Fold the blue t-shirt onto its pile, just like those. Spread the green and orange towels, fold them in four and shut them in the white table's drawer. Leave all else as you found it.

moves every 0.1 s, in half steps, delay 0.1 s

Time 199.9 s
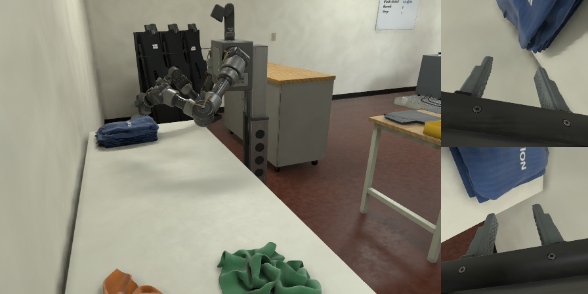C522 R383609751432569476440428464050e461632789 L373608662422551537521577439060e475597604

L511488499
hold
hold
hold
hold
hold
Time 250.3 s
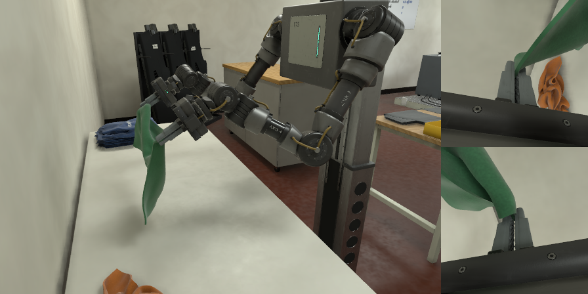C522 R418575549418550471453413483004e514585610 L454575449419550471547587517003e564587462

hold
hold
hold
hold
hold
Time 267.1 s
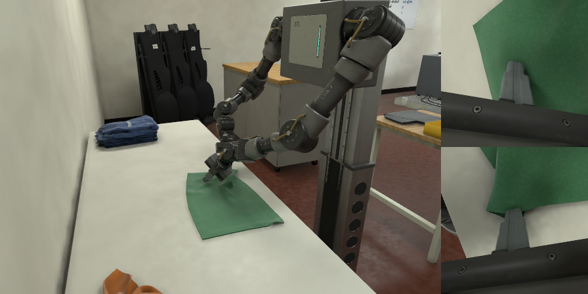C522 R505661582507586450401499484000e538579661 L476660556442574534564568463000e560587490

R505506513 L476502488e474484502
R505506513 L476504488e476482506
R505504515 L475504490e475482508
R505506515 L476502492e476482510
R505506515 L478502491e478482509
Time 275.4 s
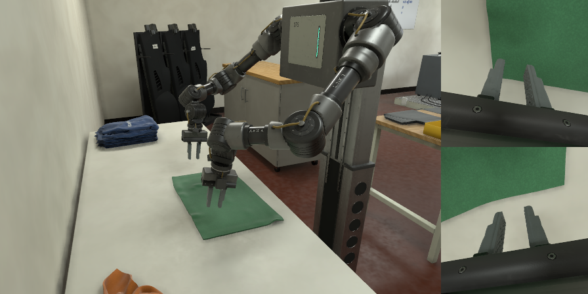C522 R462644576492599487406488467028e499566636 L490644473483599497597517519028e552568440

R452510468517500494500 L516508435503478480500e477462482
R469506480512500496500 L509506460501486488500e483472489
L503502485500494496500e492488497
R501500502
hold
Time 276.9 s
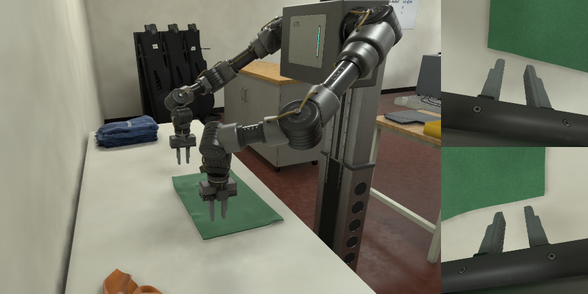C522 R453646570497600499406496467028e489560617 L493646460497600498594504534028e549561437

B525500501
B527500502
B517500502
hold
hold
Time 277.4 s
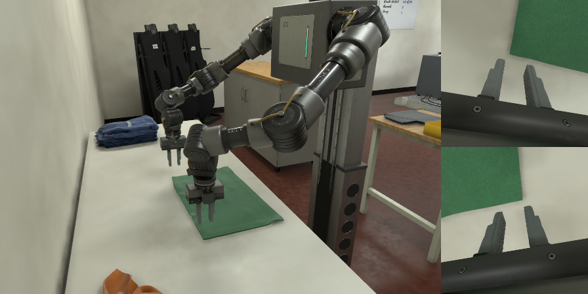C522 R442647566497600499406497467028e480560614 L482647456498600499594503534028e539561433

R519488506
hold
hold
hold
hold
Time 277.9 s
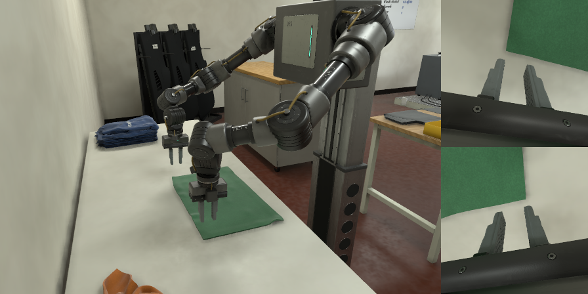C522 R445645567496600498406496467028e480560614 L485645457496600498594504534028e539561433

hold
hold
hold
R501518497502500495500 L503520505502498495500
R497542490504500487500 L497544508504496487500
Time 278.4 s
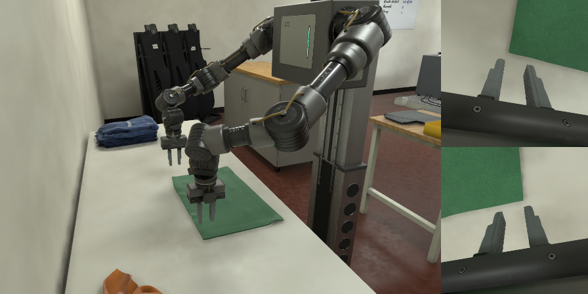C522 R444645566496600499406496467028e480560614 L484645457497600498594504534028e539561433

R496552488507498483500 L496554509507496483500
R498548492506498486500 L495548507506498486500
R501534497503500492500 L501536506503498492500
R503524501 L505522504
R504522503 L503518501
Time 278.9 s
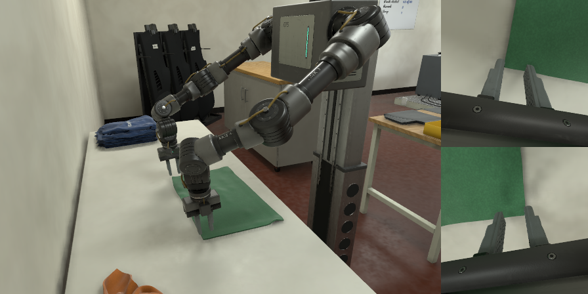C522 R443657564508600503406509466028e479560597 L483657459508600503593491537028e531561446

R503522501501500502500 L500518500
R500514500 L500514500
hold
hold
L500498500
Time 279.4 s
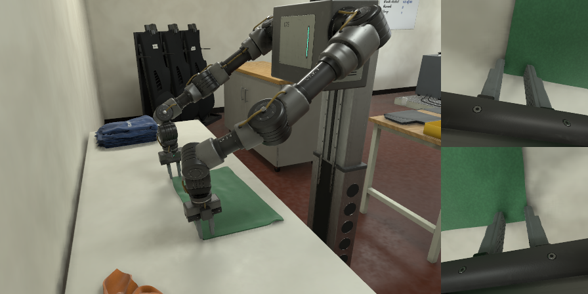C522 R443661564508600503406508466028e480561594 L484661459508600503593491537028e531562448

hold
hold
hold
hold
L501498502
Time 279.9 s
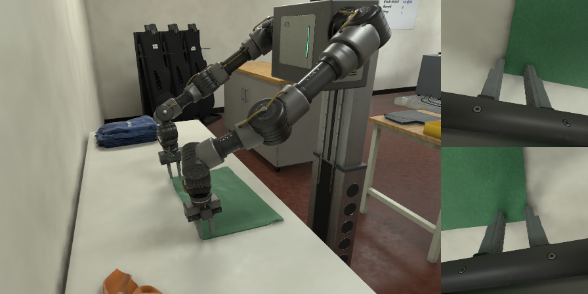C522 R443661565508600503406508466028e480561594 L484661459508600503593491537028e531562448

hold
hold
L500500500
hold
R500502500 L497502499
R496502500 L498504496
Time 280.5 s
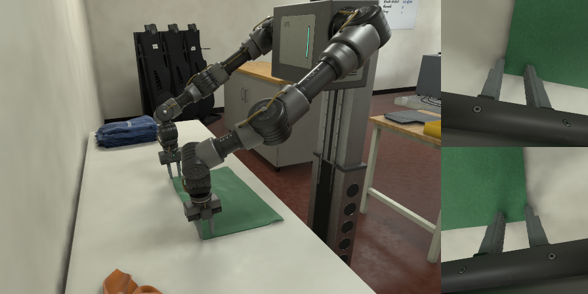C522 R443661565508600503406508466028e480561594 L484660459508600503593491537028e531562448

R496504500 L498504496
R497508499 L498506496
R499510498 L500506500
hold
hold
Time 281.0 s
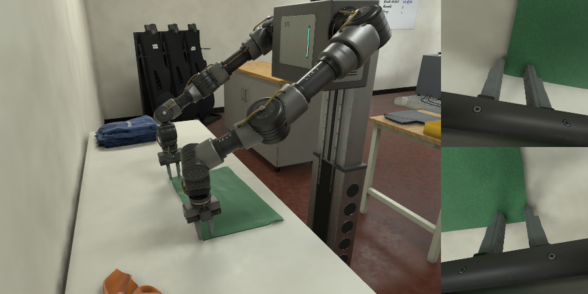C522 R443662565507600503406508466028e480560592 L483661458508600503593492537028e530562450

hold
R503506501501500497494 L500504500502500499493
R504506503501500497490 L501504502
R505506502500500500490 L503502501
R506506504500500500490 L504502503500500500491
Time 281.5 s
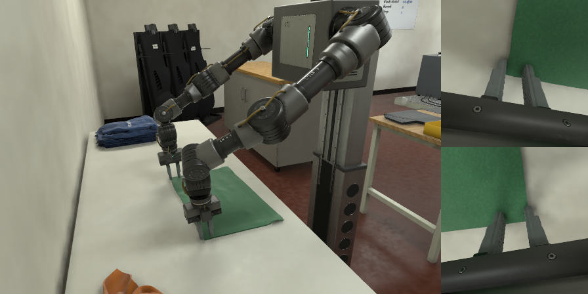C522 R443662565508600503406508466026e480560591 L484662458508600503593491537022e530562450

R507506505 L505502502
R509506504501500497491 L505502502500500500497
L504502500
R507504501500500500497 L504502500500500500497
R507504501500500500500
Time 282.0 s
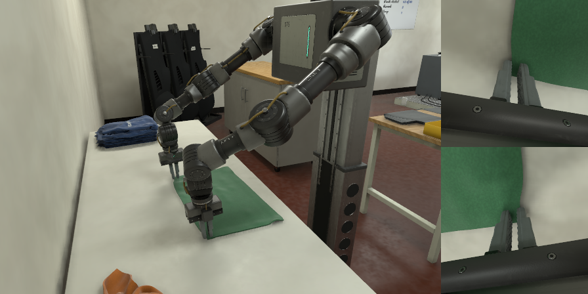C522 R443662565508600503406508466009e480561593 L485662459508600503593492537010e532563448

R508504503 L504502503499500498497
R508504503 L505502502
R506504504502500499495 L505502502
R506504504 L504502500
R505504502 L503502501
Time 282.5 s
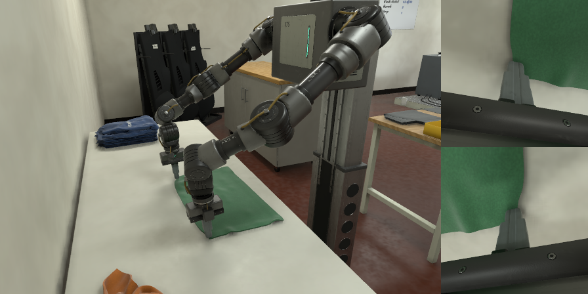C522 R445662565508600503406508466000e481562596 L486662459508600503593491537000e532563447

L503502501
hold
hold
hold
R505496502498500501500 L503494501499500503500
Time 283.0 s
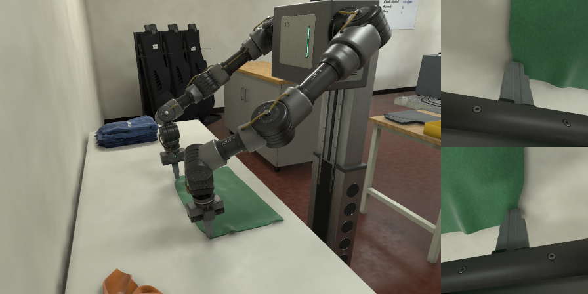C522 R445662565508600503406508466000e481562596 L486662459508600503593491537000e533564447

R508486503498500505500 L505484502498500505500
R509480504497500508500 L506478504497500508500
R508476503497500508500 L506474504497500508500
R508478503496500506500 L506474504497500508500
R507480501496500506500 L505478502496500506500
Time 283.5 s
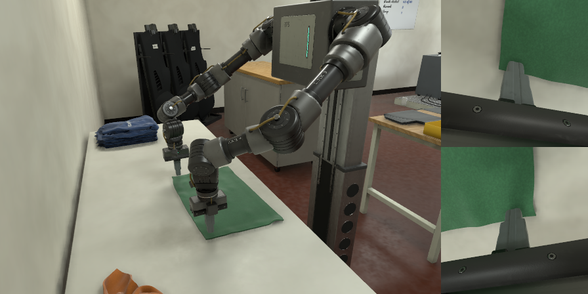C522 R447657566502600502406503466000e482564606 L487657460502600501593498537000e538565440

R503488501 L504488500
L500496500501500502500
hold
hold
R523488506500500500517 L524490508500502500517
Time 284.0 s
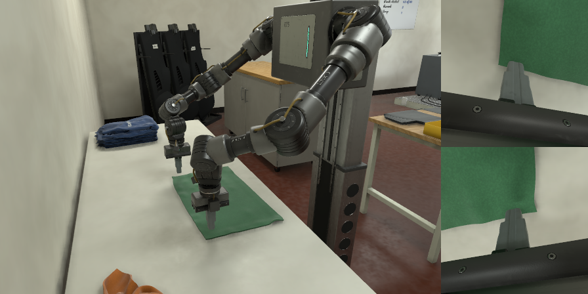C522 R447656566500600500406500466000e482564611 L488655460500600500593500537000e541565437

R546478515500498500535 L547480517500502500535e526504471
R557474520 L557478520e524494463
R556474518500498500540e505492549 L558478522500502500534e515484463
R556476518500498500539e495478547 L557478520e510478463
R554480517e491472543 L555480519e506476468
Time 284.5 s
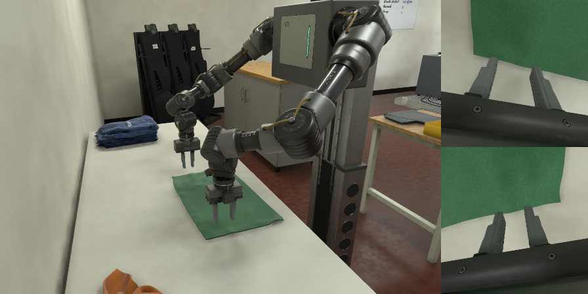C522 R459650570499600500406499465035e484565621 L500650465499600500593501536052e545564430

R551492517e495478534 L554492517e505482475
R547502517499500498504e498486526 L551504517501500497504e507490483
R545510518e501490524 L549512517e505494488
R543510518e502490521 L544512516e503494489
R528506511e500494513 L527506509e504494494
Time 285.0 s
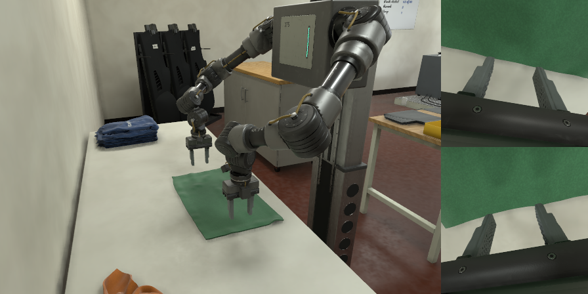C522 R472649575499600500406499465056e483560630 L513650469500600500593500536056e547561424

hold
R500500500
hold
hold
L501500502
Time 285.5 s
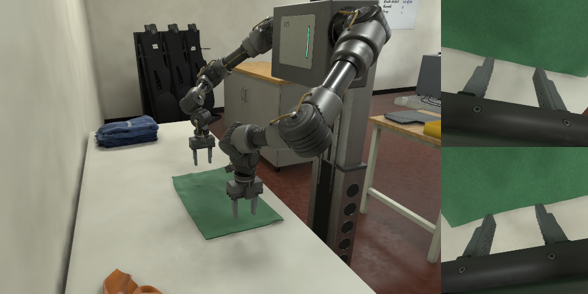C522 R474650576500600500406500465056e484559632 L515650470500600500593500536056e548560423

R501500502
L504500503
hold
hold
hold
R496518497 L501518497
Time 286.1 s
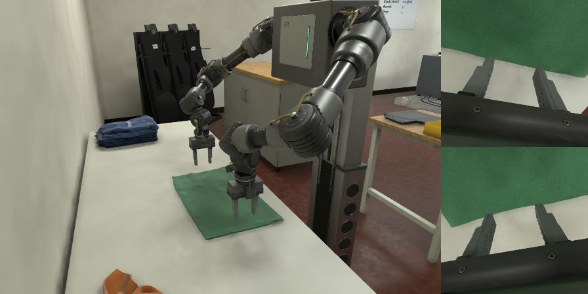C522 R474650576500600500406500465056e484559632 L516650470500600500593500536056e548560423

R492536493500498500500 L501534497
R491546491 L502544499500498500500
R492542493500498500500 L501540502
R496530497 L501530502
R499516498 L499516503
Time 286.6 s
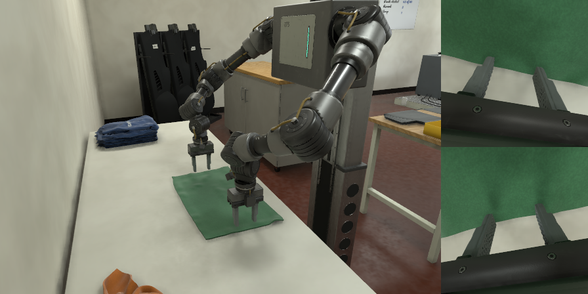C522 R473658574500600500407500463056e485562629 L516658470501600500593499536056e549564425

R500510500 L498508501
R502510499 L500508500
R500510500 L502510499
R500508500 L500508500
L500504500
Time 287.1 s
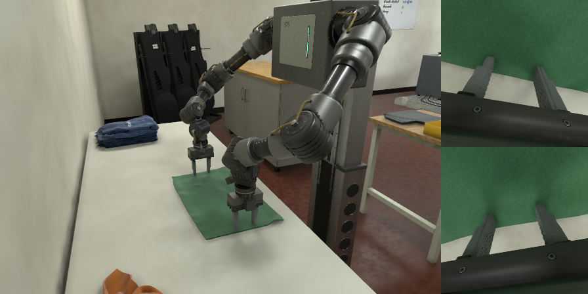C522 R472662574500600500407500463056e486564628 L516661470500600500593500536056e550565426

hold
hold
R500504500500500500490 L500504500500498500490
R500504500500500500490 L500502500500498500490
R500504500500500500490 L500502500500500500490
L499504498500500500504
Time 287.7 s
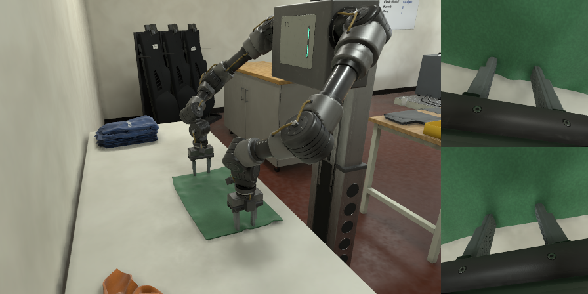C522 R472662574500600500407500463054e486564628 L516662470500600500593500537046e550566426

R500504500500500500503
hold
R500504500500500500490 L500502500500500500495
R500504500500500500490 L500502500500500500490
R500504500500500500490 L500504500500500500490
